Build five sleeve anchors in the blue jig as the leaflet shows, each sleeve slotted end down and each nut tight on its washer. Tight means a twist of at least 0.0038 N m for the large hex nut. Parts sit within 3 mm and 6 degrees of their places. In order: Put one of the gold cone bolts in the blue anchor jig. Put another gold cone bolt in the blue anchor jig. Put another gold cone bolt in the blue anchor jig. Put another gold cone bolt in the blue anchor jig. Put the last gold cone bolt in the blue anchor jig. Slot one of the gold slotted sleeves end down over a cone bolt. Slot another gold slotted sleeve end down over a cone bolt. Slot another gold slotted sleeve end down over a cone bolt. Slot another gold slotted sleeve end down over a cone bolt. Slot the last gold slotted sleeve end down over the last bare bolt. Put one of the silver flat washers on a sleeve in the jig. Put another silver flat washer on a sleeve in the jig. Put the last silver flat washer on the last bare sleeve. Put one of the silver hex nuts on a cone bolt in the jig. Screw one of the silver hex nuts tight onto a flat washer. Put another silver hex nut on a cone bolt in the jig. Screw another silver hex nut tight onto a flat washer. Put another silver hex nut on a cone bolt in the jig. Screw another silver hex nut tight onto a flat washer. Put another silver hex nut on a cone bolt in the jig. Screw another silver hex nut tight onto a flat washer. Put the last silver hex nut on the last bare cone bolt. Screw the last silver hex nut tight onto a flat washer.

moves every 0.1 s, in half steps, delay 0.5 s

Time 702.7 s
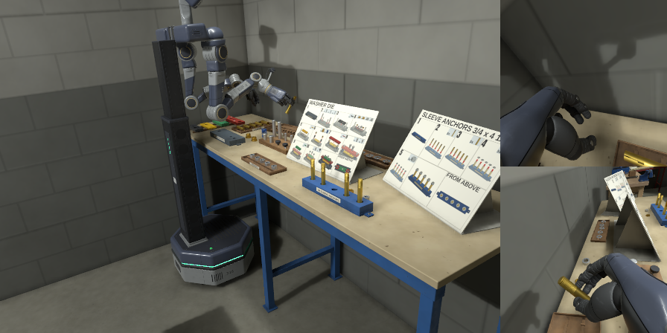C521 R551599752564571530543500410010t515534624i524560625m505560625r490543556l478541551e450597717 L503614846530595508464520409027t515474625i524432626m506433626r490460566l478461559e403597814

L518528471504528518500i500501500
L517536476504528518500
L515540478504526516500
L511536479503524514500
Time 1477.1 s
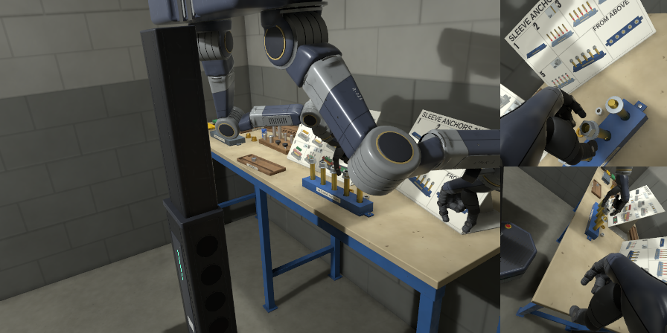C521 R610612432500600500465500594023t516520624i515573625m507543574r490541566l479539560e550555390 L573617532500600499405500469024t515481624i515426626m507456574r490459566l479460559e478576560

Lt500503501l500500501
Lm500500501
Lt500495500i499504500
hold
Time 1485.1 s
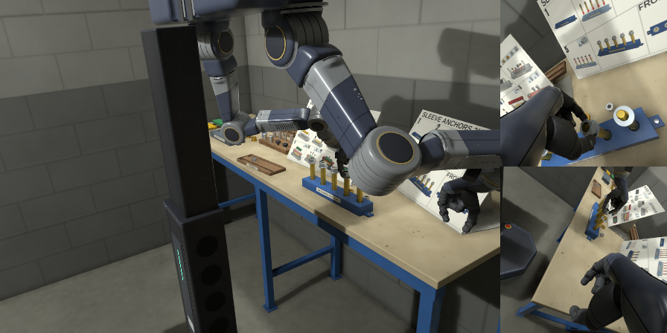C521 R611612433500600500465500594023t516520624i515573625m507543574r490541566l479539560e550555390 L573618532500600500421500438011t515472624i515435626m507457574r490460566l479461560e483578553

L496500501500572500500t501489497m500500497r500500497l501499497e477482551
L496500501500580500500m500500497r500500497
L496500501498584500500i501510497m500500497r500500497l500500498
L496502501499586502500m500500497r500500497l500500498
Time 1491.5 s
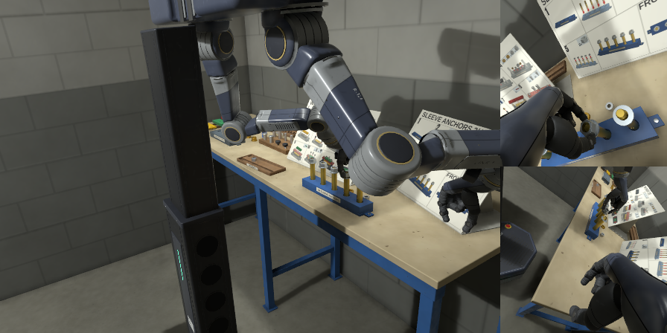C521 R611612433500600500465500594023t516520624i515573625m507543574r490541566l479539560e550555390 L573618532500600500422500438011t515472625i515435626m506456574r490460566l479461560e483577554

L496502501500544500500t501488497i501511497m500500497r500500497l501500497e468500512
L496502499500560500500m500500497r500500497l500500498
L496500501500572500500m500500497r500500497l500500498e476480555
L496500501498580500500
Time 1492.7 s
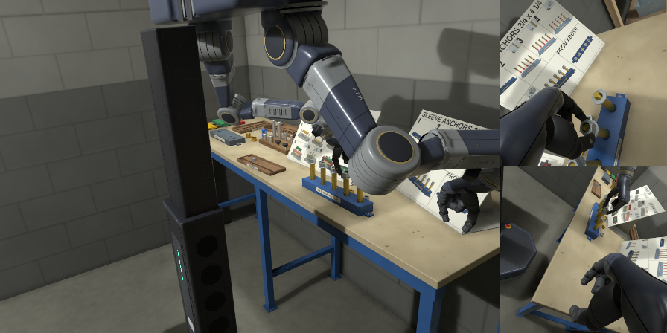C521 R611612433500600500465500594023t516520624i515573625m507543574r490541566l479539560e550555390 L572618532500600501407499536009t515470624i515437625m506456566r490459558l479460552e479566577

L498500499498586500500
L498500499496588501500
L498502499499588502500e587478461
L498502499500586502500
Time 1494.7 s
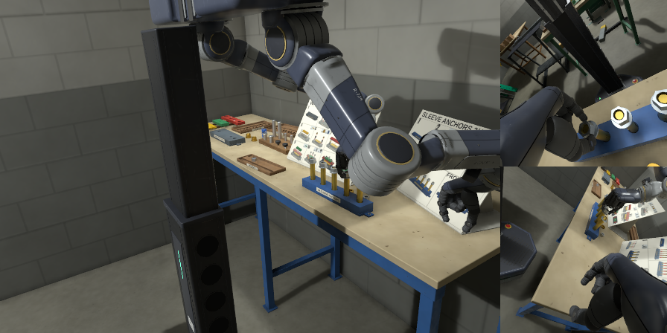C521 R611612433500600500465500594023t516520624i515573625m507543574r490541566l479539560e550555390 L573618532500600500578500562017t516475624i515432625m507455562r490458556l478458551e529540568

L496498501500450500500r500500502l501501503
L496498501500430498500m500500501r500500502
L496498501500416498500r500500502e428524560
L496498501500408498500
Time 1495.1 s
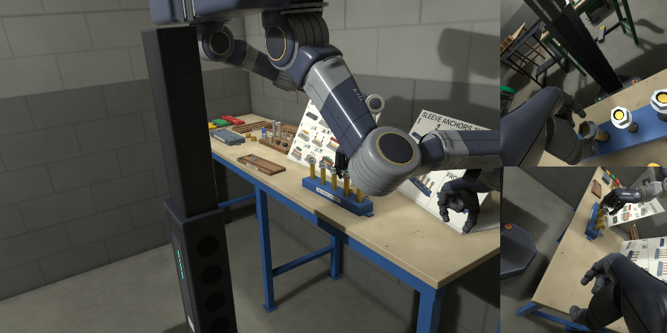C521 R611612432500600500465500594023t516520624i515573625m507543574r490541566l479539560e550555390 L573618532500600501578500563025t515481624i515425625m507456572r490459562l478460556e529540568

L496498499500406500500e413526551
L498498499500404500500
L498500500500402498500e417518532
L498500500500408498500
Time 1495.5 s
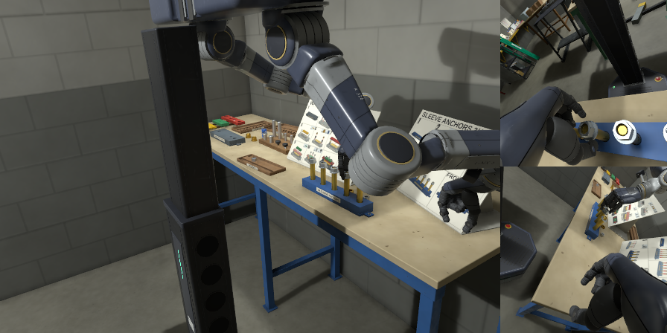C521 R611613432500600500465500594023t516520624i515573625m507543574r490541566l479539560e550555390 L573618532500600501546499589025t515481624i515425625m507457574r490460565l479461559e522542575

L496500499500416500500e434532501
L498500499500418500500
L498498500500420498500e444552470
L498498500500420498500
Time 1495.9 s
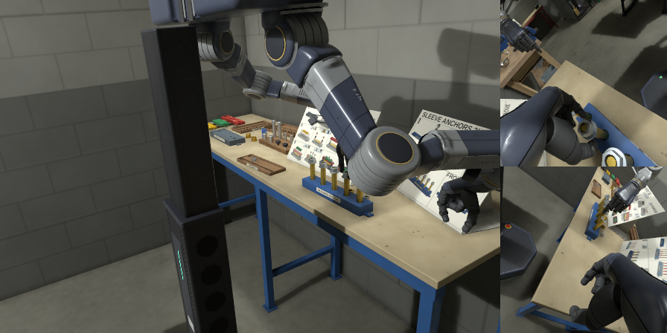C521 R610612433500600500465500594023t516520624i515573625m507543574r490541566l479539560e550555390 L573618532499600501475499597025t515481624i515425625m507457574r490460566l479461559e504548587

L498500500502416500500
L499500502502410500500
L499500502502406500500
L499500502502406501500t500499500i500502500e504552392
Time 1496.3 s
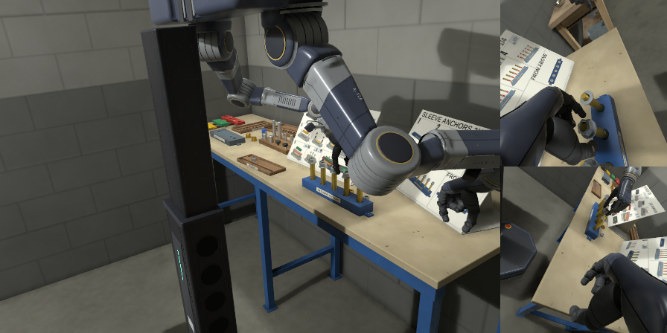C521 R610612433500600500465500594023t516520624i515573625m507543574r490541566l479539560e550555390 L572619532499600501421499562025t515481624i515425625m507457574r490460566l479461559e489554589

L494504501502412501500t500498500
L492506502502420501500t500494499i501507499m500500499r500500499l500500499e544510461
L495504503503446503500t500497500i500503500m500500501r500500501l500500501
Lt500497500i500504500m499500500r500501500l500499500
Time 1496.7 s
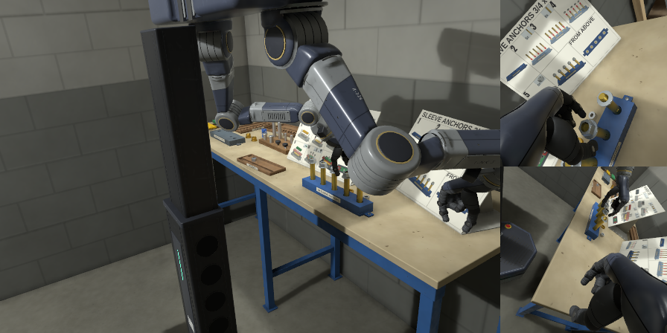C521 R610612433500600500465500594023t516520624i515573625m507543574r490541566l479539560e550555390 L573618532501600499400501500025t515481624i515425625m507457574r490460566l479461559e477570572

L495502503500496500500t499502501i499499501m500500501r500500501l500500501
Lt500500501i500499500
hold
Lt500498500i500503500
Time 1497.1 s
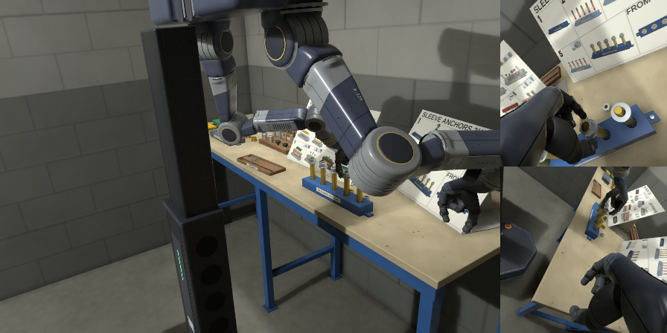C521 R611613432500600500465500594023t516520624i515573625m507543574r490541566l479539560e550555390 L573618532500600500419500442020t515478624i516430625m507457573r490460565l479461559e480578554

Lt500494500i500505500
L498500500t500494500i500505500
Lt500495500i500506500
Lt500495500i500505500
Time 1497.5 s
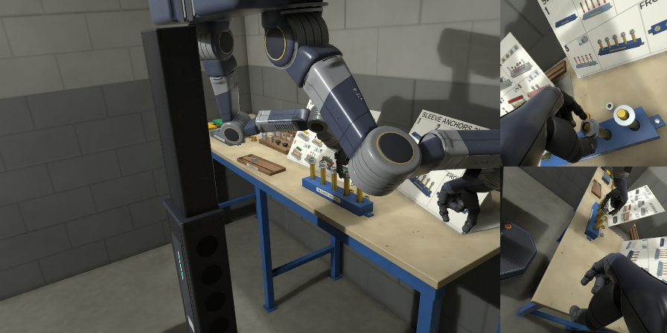C521 R611612433500600500465501594023t516520624i515573625m507543574r490541566l479539560e550555390 L573618532500600500422500438020t515478625i515429626m507457574r490460566l479461560e483578554

Lt500495500i500501500
Lt500496499i500504499r500500499l500500499
Lt500493497i501509497m500500498r500500498l500500498
Lt501490497i502514496m500500497r500500497l501500497
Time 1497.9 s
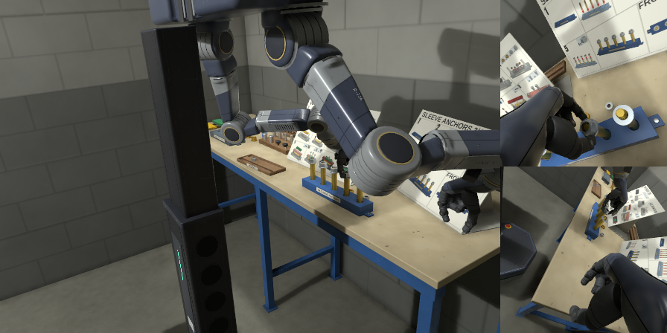C521 R611613432500600500465500594023t516520624i515573625m507543574r490541566l479539560e550555390 L573618532500600500421500438012t515472625i515434626m507457574r490460566l479461560e483578554

L496498501500514500500t501489497m500500497r500500497
L496498501500534500500m500500497r500500497l501499497
L496500501500552500500t501488497m500500497r500500497
L496500499500564500500m500500497r500500497l500500498e470492530
L498498500500574500500m500500497r500500497l500500498
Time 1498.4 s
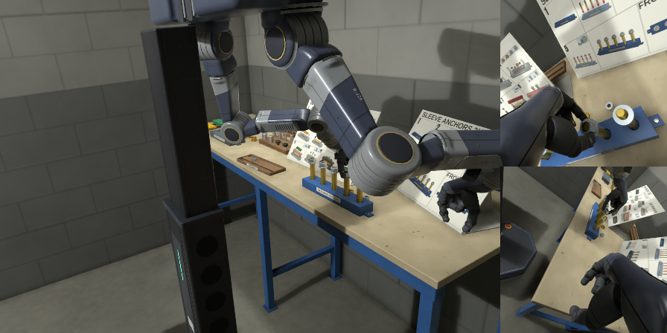C521 R611612432500600500465500594023t516520624i515573625m507543574r490541566l479539560e550555390 L573618532500600500421500438009t515471624i515436625m507457573r490460565l478461559e483578554

L499500502498582500500
L496500501498586500500m500500497r500499497l500499498e520440610
L496500501498586500500
L496500501498586500500m500500497l500499498
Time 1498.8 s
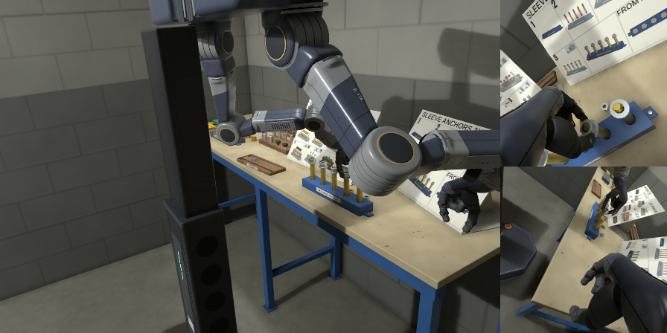C521 R611612432500600500465500594023t516520624i515573625m507543574r490541566l479539560e550555390 L573619532499600501409500458009t515471624i516437625m507456570r490460562l479460556e477578554

L496500501499584502500
L496500501500582502500m500499498r500499499l500499499
L498500500500582500500
L498502500498584500500
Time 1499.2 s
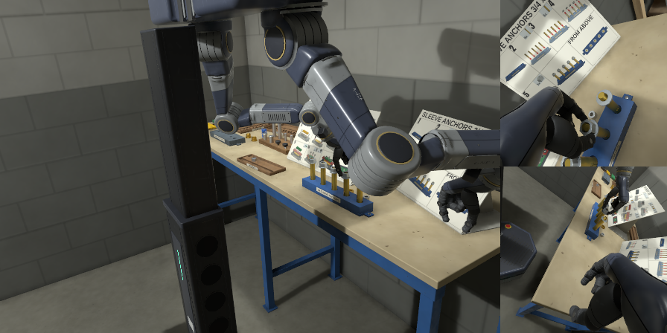C521 R611612433500600500465500594023t516520624i515573625m507543574r490541566l479539560e550555390 L573619532500600501402499518009t515471624i516437625m507456567r490460559l479460553e477570572

L498500499499586502500r499499499
L498500499499586502500
L498500499499588502500
L498500499498586500500
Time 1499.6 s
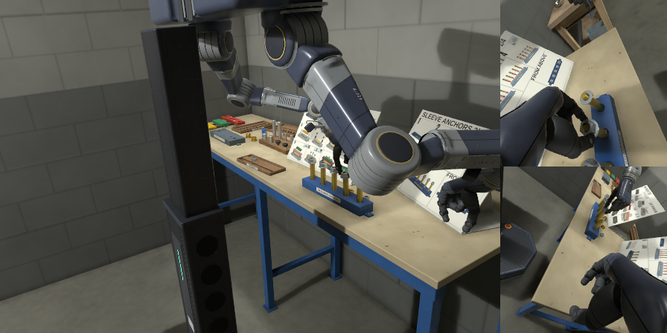C521 R611612433500600500465501594023t516520624i515573625m507543574r490541566l479539560e550555390 L572619532499600502432498573009t515471624i515437625m507456564r490459557l478459552e490552589

L498500499500584500500e585470451
L496500499500578502500
L496500499500568502500
L496500499500558500500
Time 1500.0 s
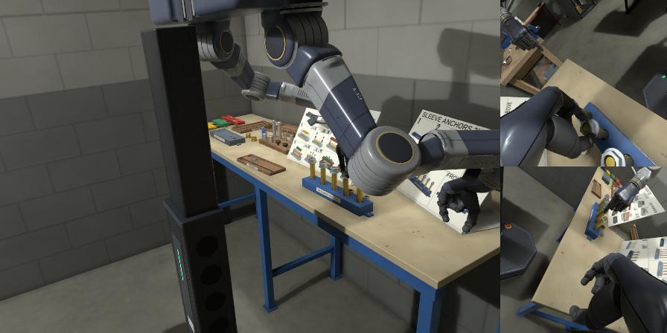C521 R610612432500600500465501594023t516520624i515573625m507543574r490541566l479539560e550555390 L572619532500600501490499599009t515470624i515437625m507455563r490458556l478458551e504549586

L496500501500548500500
L496500501500532500500t501494499i501505499
L498500500500514500500t501500500i500501500
Lt500502500i500499500
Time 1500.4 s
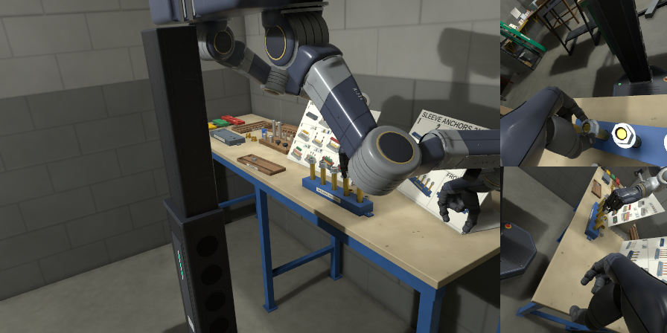C521 R611613432500600500465500594023t516520624i515573625m507543574r490541566l479539560e550555390 L573619532500600500556500583009t515470624i515437625m507455563r490458556l478458551e524542573

Lt500503500i500497500
L496500501502500500500t500503500i500496500
Lt500507500i500492500m500501503r500501502l500501501
L496498499500500500500t500508500i500492500m500500506r501503503l500501504
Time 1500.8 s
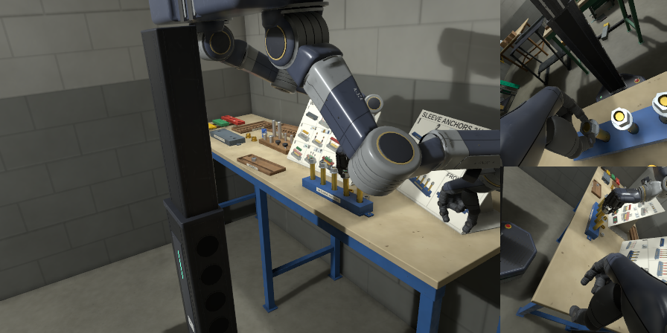C521 R611612432500600500465500594023t516520624i515573625m507543574r490541566l479539560e550555390 L573619532500600500578500562010t515471624i516436626m507455563r490458556l478458551e529541567

Li500494500m500500506r500501506l500501503
Lm499500506r500501504l501501505
Lm499501505r500500503
Lm500501504r500500502l501501504
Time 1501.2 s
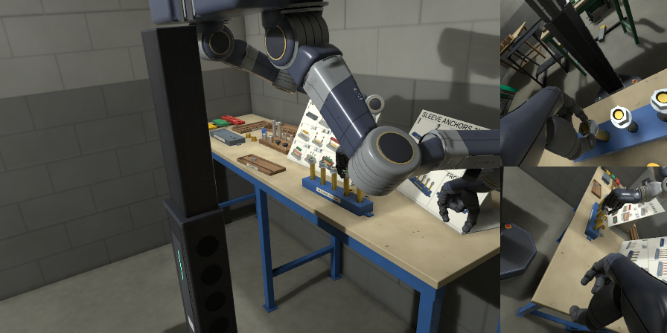C521 R611612433500600500465500594023t516520624i515573625m507543574r490541566l479539560e550555390 L573619532500600500579500562014t515474625i516434626m507455563r490458556l478458551e529541567

Lr500500502
L498498500500486500500r500500502e496496509
L496498501500460500500r500500502l500500501
L496498501500436500500r500500502
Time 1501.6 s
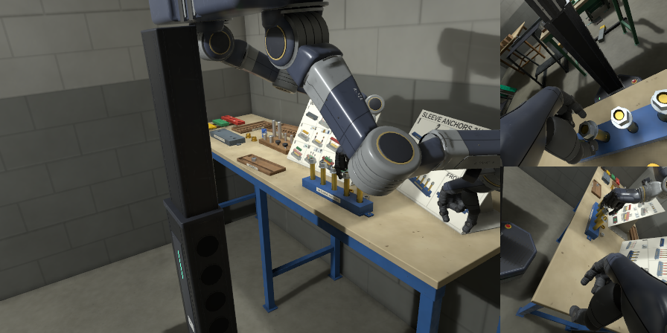C521 R611612432500600500465500594023t516520624i515573625m507543574r490541566l479539560e550555390 L572619532500600500579500562025t515481625i515426626m507456570r490460561l478460555e529541567

L496498501500420498500e434524559
L496496501500410498500
L496496501500406498500e413528551
L496498499500404500500
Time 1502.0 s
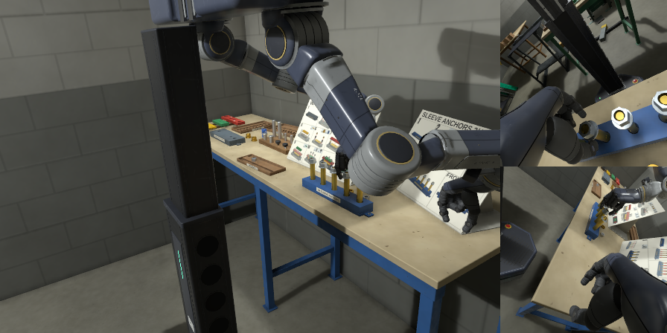C521 R611613432500600500465500594023t516520624i515573625m507543574r490541566l479539560e550555390 L573619532499600500576500565025t515482625i515425626m507457574r490460564l479461559e529540568

L496500499500402500500e413522533
L498500500500406500500
L498498500500416498500
L498498499500422498500
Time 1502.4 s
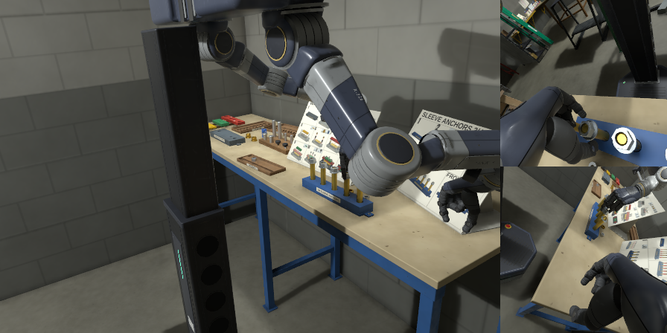C521 R611612433500600500465500594023t516520624i515573625m507543574r490541566l479539560e550555390 L573618532500600501518499598025t515482625i515425626m507457574r490460566l479461560e510547583

L496498499500424500500
L496500499500424500500
L498500499500420500500
L500498502502414500500
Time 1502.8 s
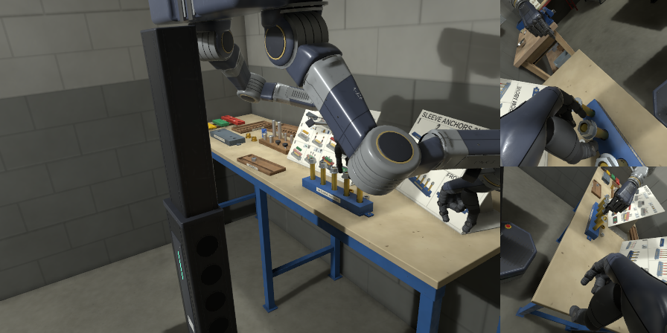C521 R610612432500600500465500594023t516520624i515573625m507543574r490541566l479539560e550554390 L572619532499600501456499590025t515482625i515425626m507457574r490460566l479461560e496550589

L501500504502410500500
L499500504502406500500
L497502503502406501500t500496500i500504500e509550397
L494504501502414501500t500495499i500505499
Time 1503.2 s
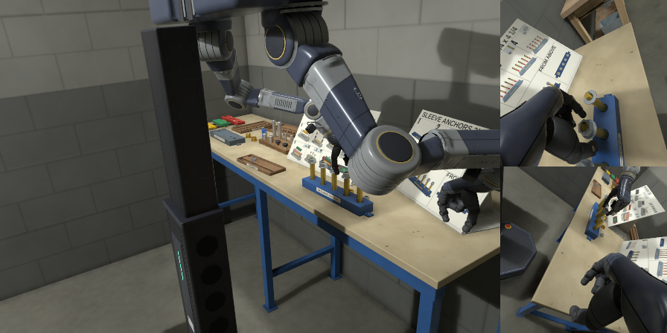C521 R611612433500600500465500594023t516520624i515573625m507543574r490541566l479539560e550555390 L572618532499600500414499550025t515482625i515425626m507457574r490460566l479461560e485557586

L495504503502430501500t500496500i500503500
L495502503502460501500t500496499i500504499
L494502501502486501500t500501500i500499500
Lt500501500i500499500
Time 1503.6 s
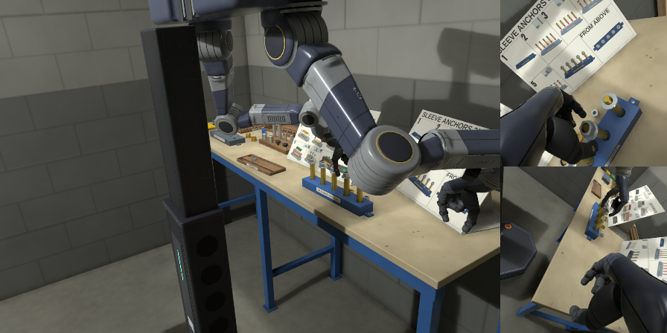C521 R610612432500600500465500594023t516520624i515573625m507543574r490541566l479539560e550555390 L573618532500600499403500476025t515482625i515425626m507457574r490460566l479461560e477576559

hold
hold
L498500500
Lt500496500i500504500
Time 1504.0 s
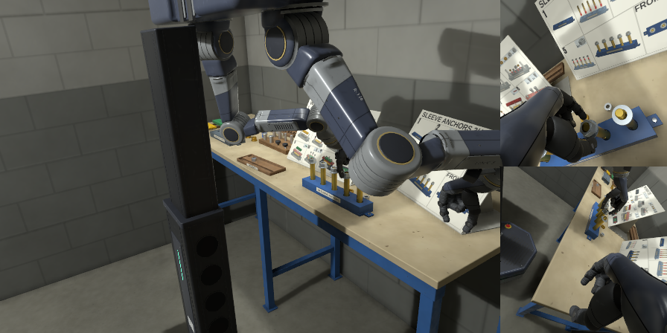C521 R611613432500600500465500594023t516520624i515573625m507543574r490541566l479539560e550555390 L573618532500600500421500439018t515477624i516430625m507457574r490460566l479461560e482578554

hold
Lt500496500i500504500
Lt500496500i500504500
Li500504500
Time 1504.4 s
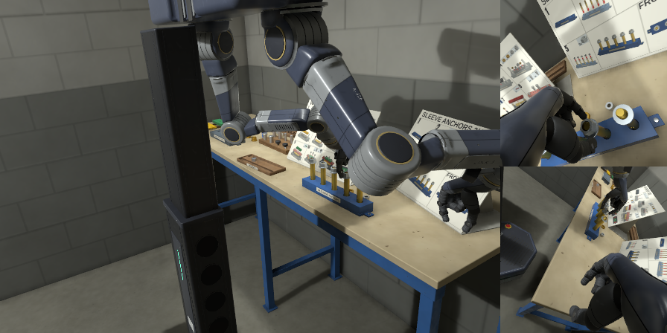C521 R610612433500600500465500594023t516520624i515573625m507543574r490541566l479539560e550555390 L573618532500600501422500438020t515478624i516429625m507457574r490460566l479461560e483578554

Lt500497500i500504500
Lt499496500i499500500
Lt500495499i500505499
Lt501487496i502514495m500500498r500500497l500500498
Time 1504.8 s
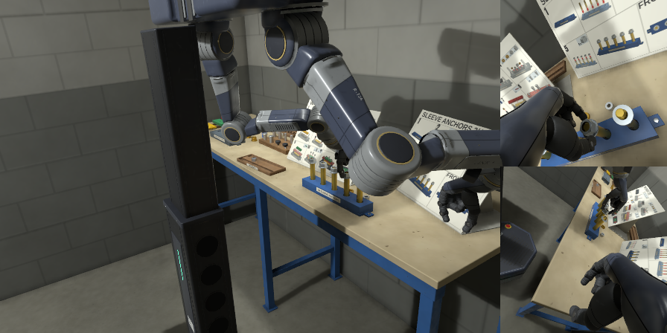C521 R611613433500600500465500594023t516520624i515573625m507543574r490541566l479539560e550555390 L573618532500600501422500438014t515474624i516433625m507457574r490460566l479461560e483578554

Lt502480493i504523492m500500497l501500497
L496500501500510500500t502480493i504522492m500500497r500500497
L496500501500524500500t502479493i503522492m500500497r500500497l501499497e481500507
L496500501500542500500m500500497r500500497
